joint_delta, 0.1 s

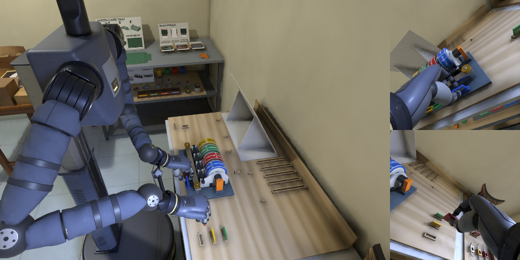R joints -34 51 2 126 14 -35 37, 402 -326 168, 27 5 -96, 96 8 27, 0, tips 16 39 124, 16 55 125, 7 45 63, -10 43 56, -22 42 51. L joints 1 -1 -66 91 -48 -81 79, 356 -73 64, 21 4 -98, -96 -17 -22, 4, tips 15 -34 123, 16 -59 124, 7 -45 63, -10 -42 57, -22 -41 51. Torso joints 847. Base. Camera 358 -786 891, 4 78 -62, 100 -5 -1

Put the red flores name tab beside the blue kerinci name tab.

Rt501510496i501491497m500500500r500499500l501499500 L498500501516500490488503t500503501i499496501m500503505r500501504l500502505 B500500500
